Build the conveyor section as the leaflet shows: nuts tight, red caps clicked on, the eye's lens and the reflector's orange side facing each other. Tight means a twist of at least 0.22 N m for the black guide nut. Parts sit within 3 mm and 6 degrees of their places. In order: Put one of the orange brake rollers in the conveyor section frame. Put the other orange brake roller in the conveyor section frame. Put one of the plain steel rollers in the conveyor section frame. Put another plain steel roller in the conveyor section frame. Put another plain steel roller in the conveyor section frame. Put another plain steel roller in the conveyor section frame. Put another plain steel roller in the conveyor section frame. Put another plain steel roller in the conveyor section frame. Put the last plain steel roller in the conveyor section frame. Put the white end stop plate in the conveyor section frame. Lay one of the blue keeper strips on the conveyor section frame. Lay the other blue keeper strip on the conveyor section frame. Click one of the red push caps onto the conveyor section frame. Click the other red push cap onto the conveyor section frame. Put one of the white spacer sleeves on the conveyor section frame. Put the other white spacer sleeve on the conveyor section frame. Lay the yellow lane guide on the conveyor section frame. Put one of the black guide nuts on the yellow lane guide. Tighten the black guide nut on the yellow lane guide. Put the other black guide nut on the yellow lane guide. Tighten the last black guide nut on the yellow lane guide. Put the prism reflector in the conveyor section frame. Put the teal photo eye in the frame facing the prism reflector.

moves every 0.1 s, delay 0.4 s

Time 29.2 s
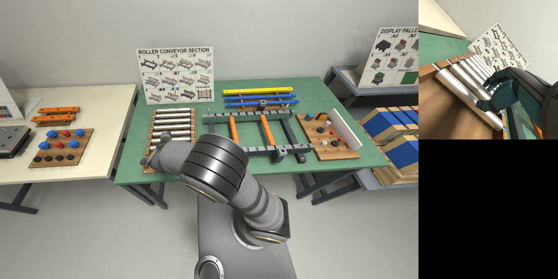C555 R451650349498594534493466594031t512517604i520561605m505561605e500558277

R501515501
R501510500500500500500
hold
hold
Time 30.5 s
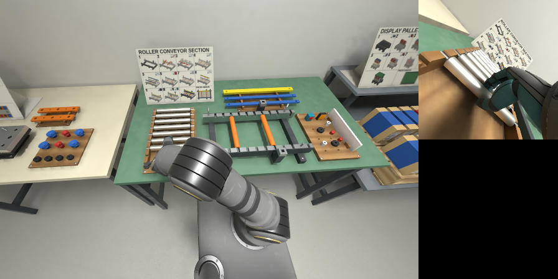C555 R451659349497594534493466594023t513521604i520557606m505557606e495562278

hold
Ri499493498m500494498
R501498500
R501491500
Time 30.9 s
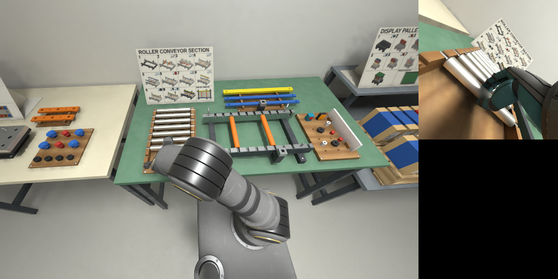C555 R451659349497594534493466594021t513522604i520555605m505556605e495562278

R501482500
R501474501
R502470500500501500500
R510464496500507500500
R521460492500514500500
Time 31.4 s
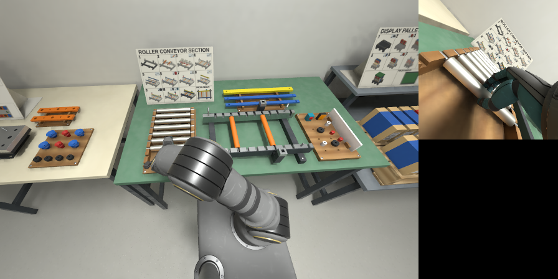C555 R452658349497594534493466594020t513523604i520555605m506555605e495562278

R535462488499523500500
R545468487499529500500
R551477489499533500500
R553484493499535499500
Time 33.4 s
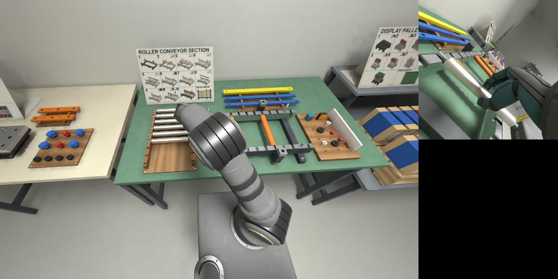C555 R515641363531595504594469513020t513523604i520555605m505555605e501563293

R501499500
hold
R501503500
R502509501501500499500
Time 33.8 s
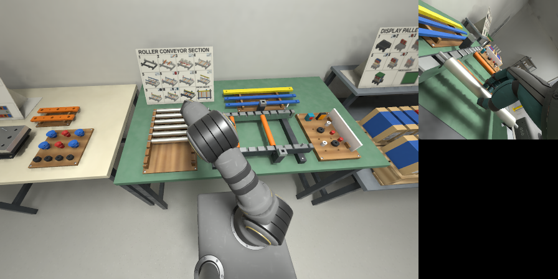C555 R518645366531595502595469506020t513523604i520555605m505555605e500566298

R502515501
R502517501
R501514500
hold
R501503500
hold
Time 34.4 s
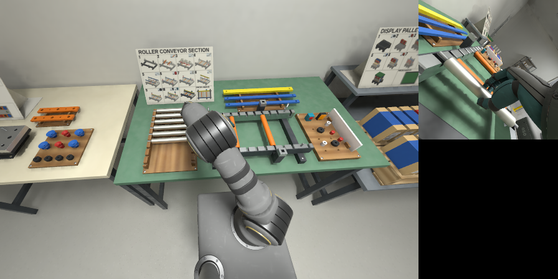C555 R519647366531595503595469506020t513523604i520555605m505555605e499568298

hold
hold
Rt501507498i500497499m500497499
Rt501500500i500499500m500499500
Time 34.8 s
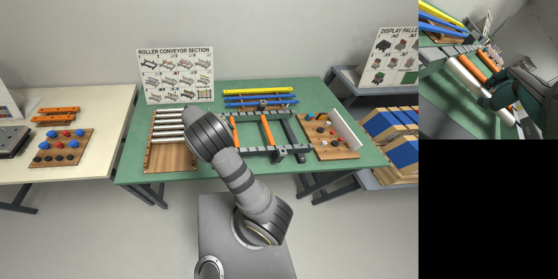C555 R519651366532595503595468506020t513523604i520555605m505555605e498569299

Rt500499500i500501500m500501500
Rt500499500i500502500m500502500
Rt500499500i500503500m500503500
Rt500499500
Rt500499500
hold
R500495500m500501500
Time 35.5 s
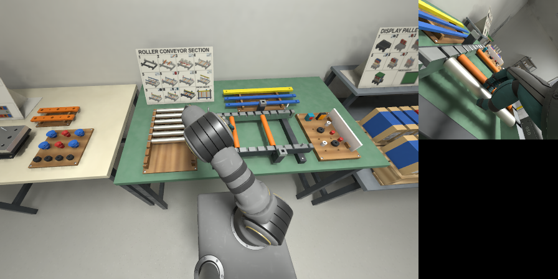C555 R519651366531595503595468506024t513520604i520557605m505557605e498569299

R500486500i500501500
R499478500500499500500
R497473500500497500500
R489474499500492500500
R475479497500483500500
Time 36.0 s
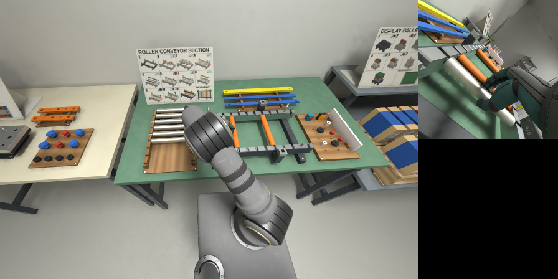C555 R519651366531595503595468506027t513520604i520559605m505559605e498569299

R462486495500474500500
R452493494500468499500
R447497493500464499500
R445501493500463499500
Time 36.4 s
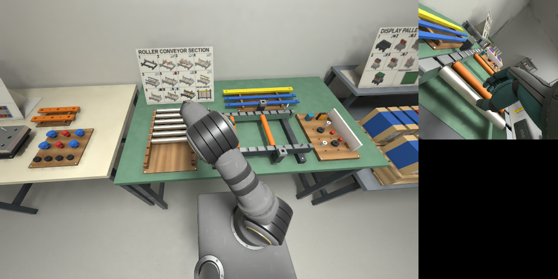C555 R517643366531595504594468509027t513519604i520559605m505559605e500565296

R445503493500462500500
R445505493500462500500
R445506493500462500500
R445507493500462500500
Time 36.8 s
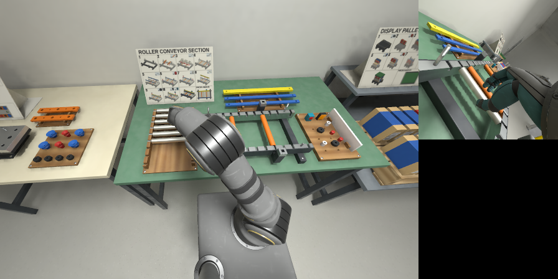C555 R503639365529595514586468539027t513519604i520559605m505559605e501561289

R446509493501463500500
R446510494501463500500
R447512495501463500500
R448514495500463501500
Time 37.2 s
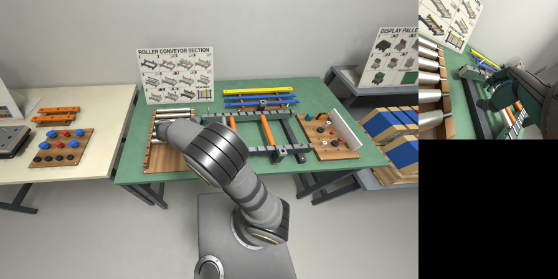C555 R484641363521594525561467572027t513519604i520559605m505559605e501559283

R455516495500468501500
R466516496500475501500
R478513498500484500500
R490508499
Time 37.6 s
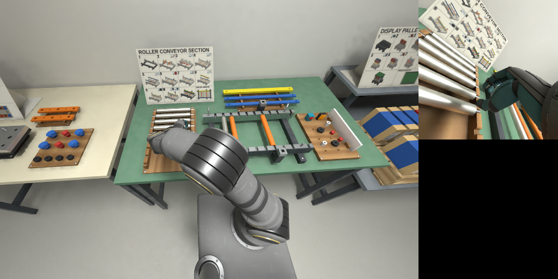C555 R465644361510594533526466590027t513519604i520559605m505559605e500558280

hold
R500501501500499501500
R501500501
hold
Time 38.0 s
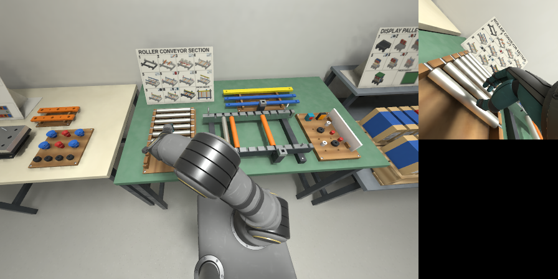C555 R453649360500594534498466594027t513519604i520559605m505559605e497560279

hold
R501505501t500498500i500502500m500502500
R501511502
R502517502
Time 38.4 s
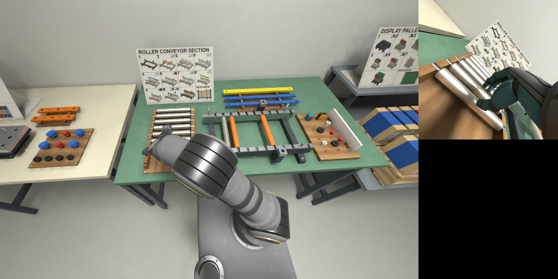C555 R451650359498594534493466594027t513519604i520559605m505559605e497561279

R502518502
R502517501
R501514500
R501509500
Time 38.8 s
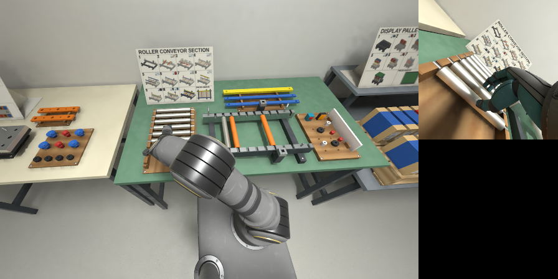C555 R451652360498594534493466594030t513518604i520561605m505561605e496562279

R501505500
hold
hold
hold
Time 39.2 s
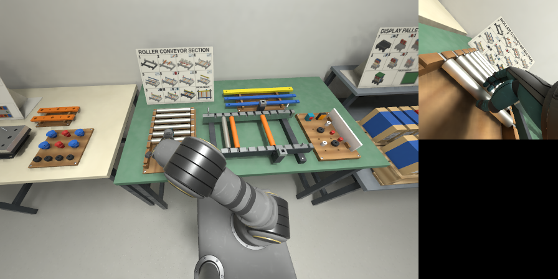C555 R451658360498594534493466594031t513518604i520561605m505561605e492565280

Rt500503500i500497500m500497500
Rt500505500i500495500m500495500
Rm500495500
Rt500504500i500495500m500495500
Rt500504500i500495500m500495500
Rt500502499i499499499m500498499
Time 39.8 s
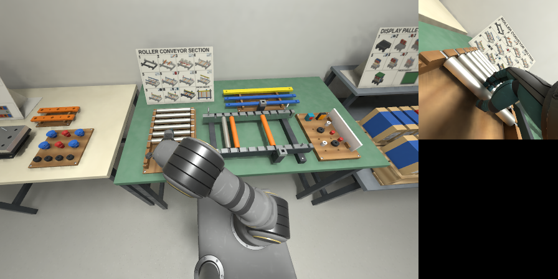C555 R451659360498594534493466594030t513518604i520561605m505561605e492565280

Rt501507498i499497499m500497498
Rt501513496i499495498m500495497
Rm500494498
Rt501513497i499494499
R501497501m500494498
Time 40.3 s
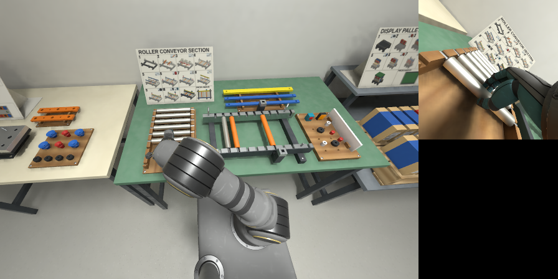C555 R451659360498594534493466594022t513522604i520556605m505556606e492565280

R501490501
R501482501
R501474500
R503470497500501501500
R510467487500507500500
R520465474500514500500
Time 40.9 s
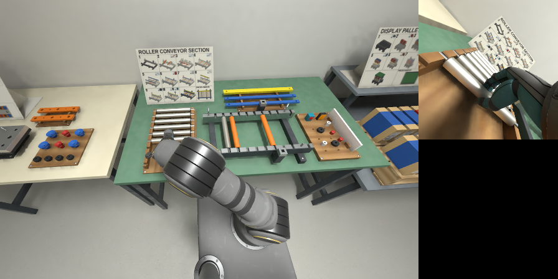C555 R451657360498594534493466594020t513523604i520556605m506556605e492565280

R532467461500523500500
R541471454499530500500
R546477457499535499500
R547482463498536499500
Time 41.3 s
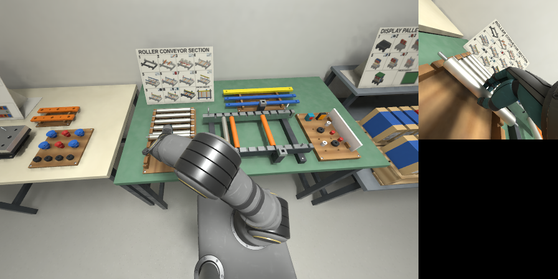C555 R452648358498594534497466594020t513523604i520556605m506556605e498560279

R547487474498537499500
R547489483498537499500
R546492495499537500500
R545494505499537500500
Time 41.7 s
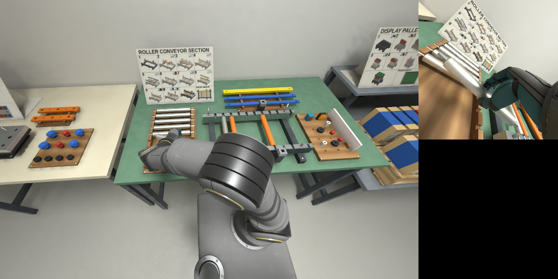C555 R465638344509594533528466590020t513523604i520556605m506556605e508553274

R545497516499537500500
R544499526499537500500
R544503538499537500500
R543507547500536500500
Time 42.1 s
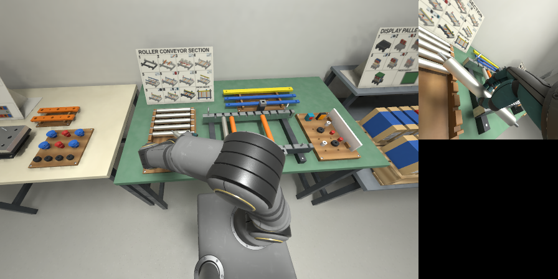C555 R481635338521595525562468572020t513523604i520556605m506556605e511552273

R540513554500534500500
R536518555500530500500
R527522545500522500500
R518523531500514501500
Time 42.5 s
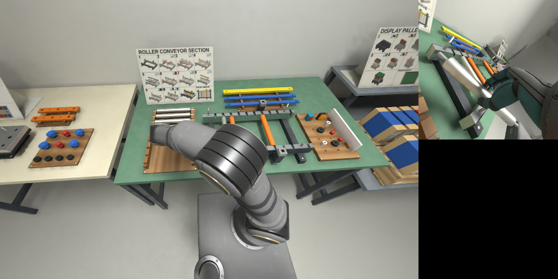C555 R495635347528595513586469540020t513523604i520556605m506556605e507555279

R509517515500507501500
hold
hold
hold
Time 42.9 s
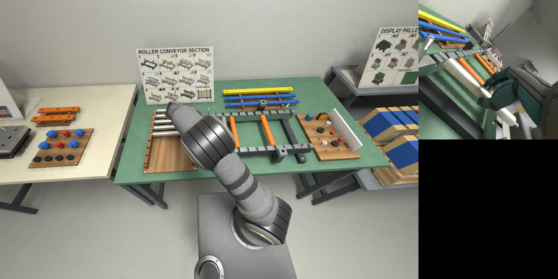C555 R506640361531595503594468512020t513523604i520556605m506556605e498566293

hold
R501506500501499500500
R501513501
R501518500501499500500
R501517500
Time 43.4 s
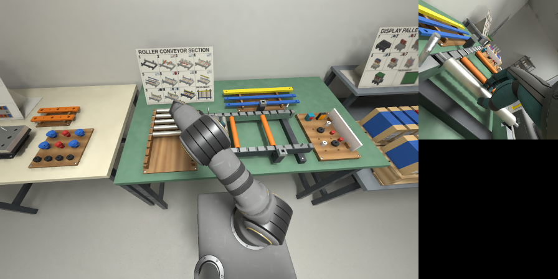C555 R508645365531595501595469506020t513523604i520556605m506556605e496570298

R501511500
hold
hold
hold
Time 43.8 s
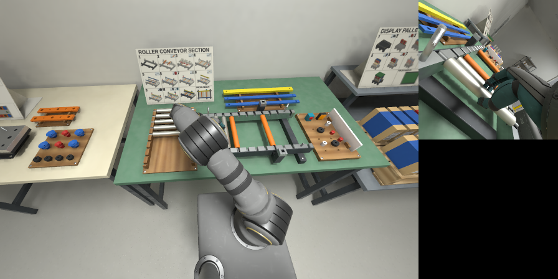C555 R508649365531595502595469506020t513523604i520556605m506556605e495571298

R501500500t501509498i500495499m499495499
Rt500503499i500498499m500498499
Rt500499500i500501500m500501500
Rt500499500
Rt500498500i500502500m500502500
Rt500498500i500503500m500503500
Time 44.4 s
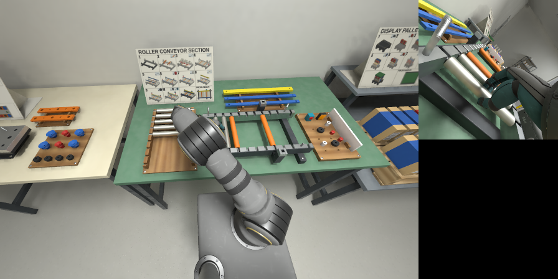C555 R508651365531595503595469507020t513523604i520556606m505556605e495572299

Rt500498500
Rm500501500
R501498501
R501491501
R500482501
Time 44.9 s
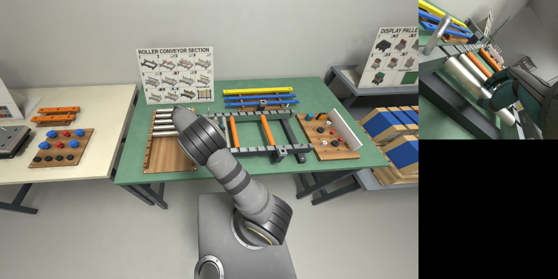C555 R508651365531595503595469507025t513521604i520558605m506558605e495572299

R498475500500498500500
R493473500500494500500
R483477501500486499500
R472483502500477499500
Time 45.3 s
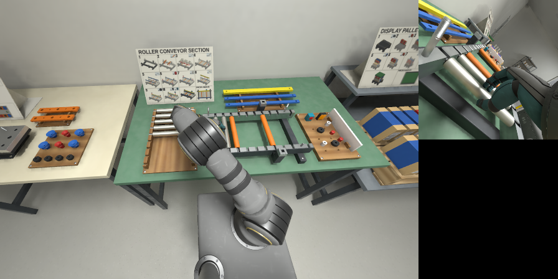C555 R508650365531595503595469507028t513520604i520560606m506560605e495572299

R462490502500470499500
R457496502500466499500
R455499502500464500500
R454502503501463500500
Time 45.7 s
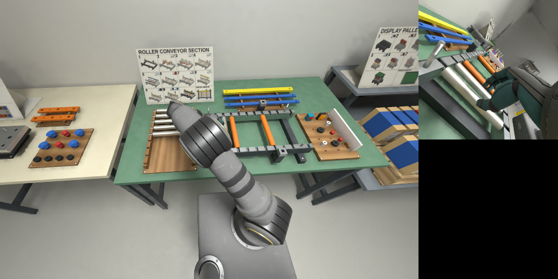C555 R504642366531595506594469515028t513520604i520560606m506560605e497568296

R454504502501462500500
R454505502501462500500
R454506502500462500500
R454507503500463500500
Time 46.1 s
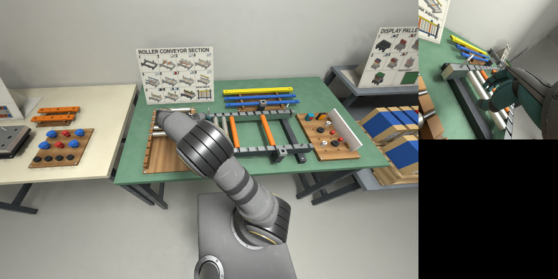C555 R490640367528595517581468549028t513520604i520560606m506560605e497565289

R454509503501463500500
R455511504501463500500
R456512504501464501500
R459514503500466501500e491506495
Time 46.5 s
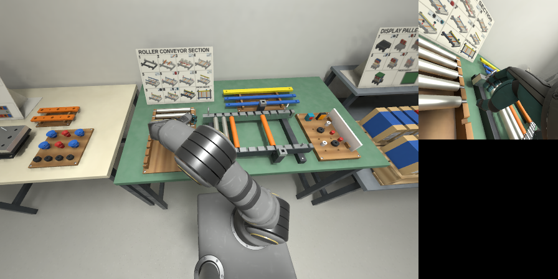C555 R474642368518594527552467579028t513520604i520560606m506560605e497562284

R467515503500472501500e489508496
R477515502500479501500e489509497
R488511502500488500500
hold
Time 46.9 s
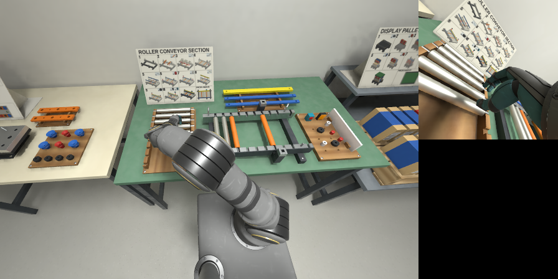C555 R458645369506594534516466593028t513520604i520560606m506560605e496562283

hold
hold
hold
R501506501501500501500t500498500i500501500m500502500
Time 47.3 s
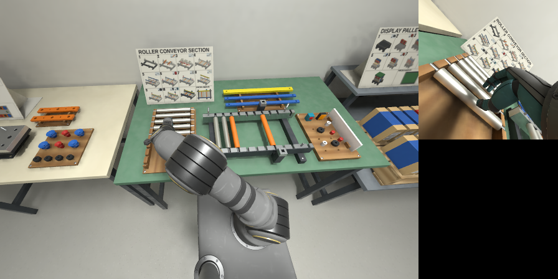C555 R450650370498594534495466594028t513520604i520560606m506560605e493565282

R501512501
R501517501
R501517501
R501516501
R501514500
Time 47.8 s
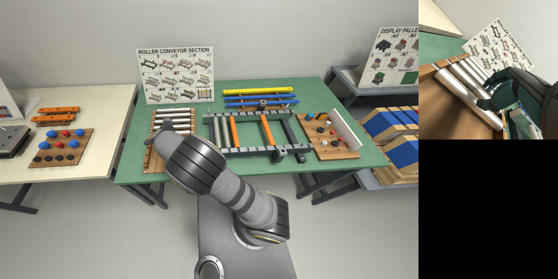C555 R450650370498594534493466594028t513519604i520560606m506560605e492565282

R501510500
hold
hold
hold
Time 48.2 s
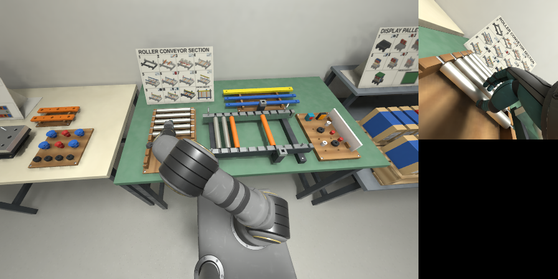C555 R450656370497594535494465594031t513518604i520561606m506561605e489569282

Rt500503500i500496500m500497500
Rt500505500i500494500m500495500
Ri500494500m500495500
Rt500504500i500494500m500495500
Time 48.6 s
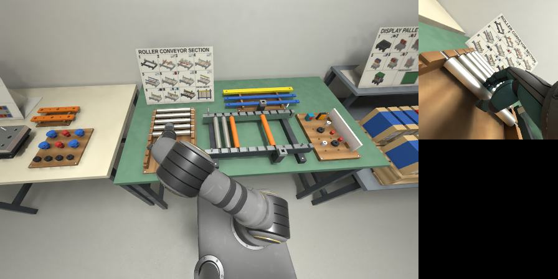C555 R450659370497594535493465593031t513518604i520561606m506561605e488570282

Rt500499500i500499500m500494500
Rt500502499i499497499m500498499
Rt501508498i499495498m500497498
Rt501514497i499493498m499496498
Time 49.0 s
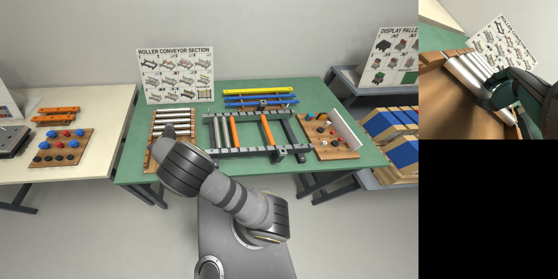C555 R450659370497594535493465593022t513521605i520556606m506557606e488570282

Rt501515496m499495498
Ri499493498
R501498501i499492498m500494498
R501491501
R501482501
R501475500
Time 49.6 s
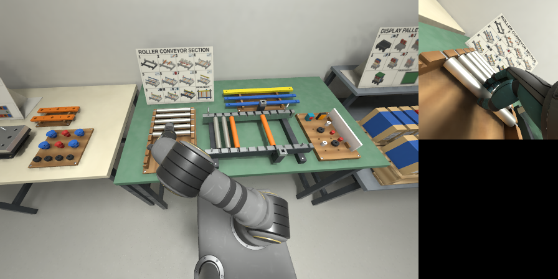C555 R450659370497594535493465594020t513522604i520555605m505555605e488570282

R504472499500501500500
R516474494500506500500
R530476488500512500500
R547479482499519500500
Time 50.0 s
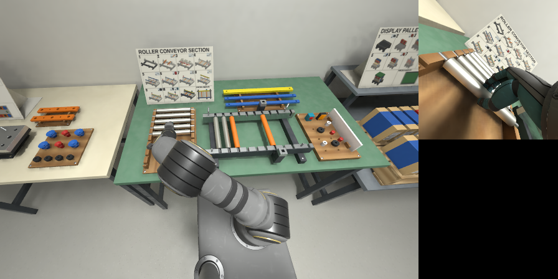C555 R450657370497594535493465594020t512523604i520555606m506555605e489569282

R560481479499524500500
R570484479499528500500
R574487480499530500500
R576490483499532500500
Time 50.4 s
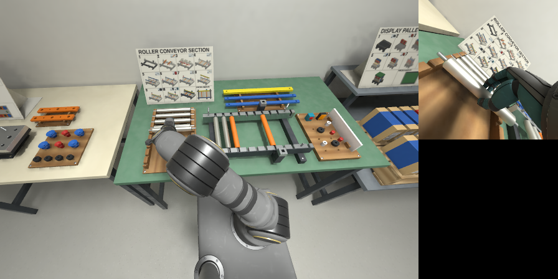C555 R453649369498594535497465594020t512523604i520555606m506555605e495563280

R577491486499532500500
R578492491499533499500
R579493495499533499500
R579495499499533500500
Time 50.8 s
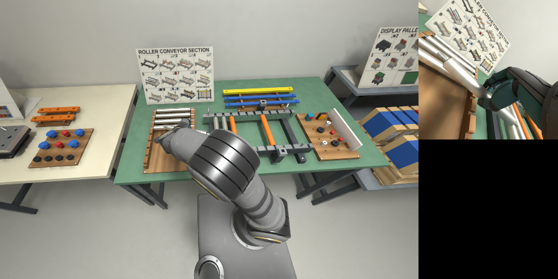C555 R472643363507594534522466591020t512523604i520555606m506555605e505555277

R580496503499533500500
R579497508499533500500
R579498512499533500500
R578500516499533500500e487510524
